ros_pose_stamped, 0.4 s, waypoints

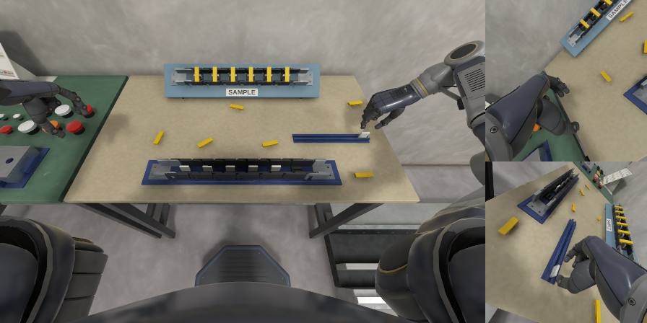R 525 -427 917, 0 0 -100, 0 100 0, 18, tips 15 24 124, 15 70 125, 6 43 74, -10 40 66, -21 39 60. L 433 436 1032, 0 0 -100, -98 17 0, 64, tips 15 -7 125, 24 -86 126, 6 -86 126, -10 -40 66, -21 -40 59. Base. Head 0 58. Camera 102 0 1372, 53 0 -85, 0 -100 0
right_pose: {position: {x: 0.5252, y: -0.4269, z: 0.9165}, orientation: {x: -0.001, y: -1.000, z: -0.002, w: 0.000}}
right_gripper: {position: 0.0181}
right_thumb: {thumb_x: 0.0152, thumb_y: 0.0237, thumb_z: 0.1241}
right_index: {index_x: 0.0150, index_y: 0.0704, index_z: 0.1253}
right_middle: {middle_x: 0.0063, middle_y: 0.0434, middle_z: 0.0741}
right_ring: {ring_x: -0.0099, ring_y: 0.0402, ring_z: 0.0660}
right_little: {little_x: -0.0210, little_y: 0.0387, little_z: 0.0598}
left_pose: {position: {x: 0.4326, y: 0.4361, z: 1.0323}, orientation: {x: -0.643, y: 0.766, z: 0.001, w: 0.001}}
left_gripper: {position: 0.0641}
left_thumb: {thumb_x: 0.0149, thumb_y: -0.0073, thumb_z: 0.1245}
left_index: {index_x: 0.0238, index_y: -0.0864, index_z: 0.1255}
left_middle: {middle_x: 0.0062, middle_y: -0.0864, middle_z: 0.1258}
left_ring: {ring_x: -0.0097, ring_y: -0.0403, ring_z: 0.0659}
left_little: {little_x: -0.0215, little_y: -0.0395, little_z: 0.0594}
base: {forward: 0.0000, left: 0.0000, turn_left: 0.000}
head: {pan: 0.002, tilt: 1.013}

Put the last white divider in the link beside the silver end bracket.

right_pose: {position: {x: 0.5248, y: -0.4254, z: 0.8884}, orientation: {x: -0.001, y: -1.000, z: -0.002, w: 0.000}}
right_gripper: {position: 0.0172}
right_thumb: {thumb_x: 0.0154, thumb_y: 0.0235, thumb_z: 0.1241}
right_index: {index_x: 0.0149, index_y: 0.0693, index_z: 0.1252}
right_middle: {middle_x: 0.0062, middle_y: 0.0435, middle_z: 0.0744}
right_ring: {ring_x: -0.0099, ring_y: 0.0402, ring_z: 0.0654}
right_little: {little_x: -0.0207, little_y: 0.0386, little_z: 0.0598}
left_pose: {position: {x: 0.4327, y: 0.4361, z: 1.0322}, orientation: {x: -0.643, y: 0.766, z: 0.000, w: 0.000}}
left_gripper: {position: 0.0644}
left_thumb: {thumb_x: 0.0149, thumb_y: -0.0075, thumb_z: 0.1245}
left_index: {index_x: 0.0238, index_y: -0.0866, index_z: 0.1255}
left_middle: {middle_x: 0.0061, middle_y: -0.0866, middle_z: 0.1259}
left_ring: {ring_x: -0.0097, ring_y: -0.0403, ring_z: 0.0660}
left_little: {little_x: -0.0213, little_y: -0.0395, little_z: 0.0594}
base: {forward: 0.0001, left: 0.0000, turn_left: 0.000}
head: {pan: -0.001, tilt: 1.010}
